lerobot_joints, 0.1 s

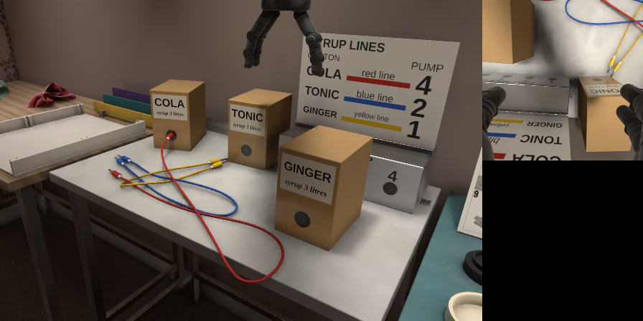R joints 129 4 -125 74 -70 44 44, 876 39 1164, 1 0 -100, -37 93 -1, 148, tips 0 -86 177, 15 85 178, -15 85 178. Torso joints 630. Base. Camera 312 -643 1295, 51 76 -40, 84 -55 2
{"j1.pos": 128.6, "j2.pos": 4.3, "j3.pos": -125.3, "j4.pos": 74.3, "j5.pos": -70.4, "j6.pos": 44.3, "j7.pos": 44.1, "grip.pos": 97, "thumb_x.pos": 0.0, "thumb_y.pos": -85.9, "thumb_z.pos": 176.8, "index_x.pos": 15.2, "index_y.pos": 84.6, "index_z.pos": 178.2, "middle_x.pos": -15.2, "middle_y.pos": 84.9, "middle_z.pos": 177.7, "t1.pos": 629.9, "forward.pos": 0.0, "left.pos": 0.0, "turn_left.pos": 0.0}

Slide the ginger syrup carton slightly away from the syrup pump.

{"j1.pos": 130.0, "j2.pos": 9.7, "j3.pos": -126.3, "j4.pos": 79.7, "j5.pos": -70.3, "j6.pos": 43.4, "j7.pos": 43.5, "grip.pos": 97, "thumb_x.pos": 0.0, "thumb_y.pos": -85.5, "thumb_z.pos": 176.9, "index_x.pos": 15.2, "index_y.pos": 84.5, "index_z.pos": 178.0, "middle_x.pos": -15.2, "middle_y.pos": 84.8, "middle_z.pos": 177.8, "t1.pos": 629.9, "forward.pos": 0.0, "left.pos": -0.1, "turn_left.pos": 0.0}
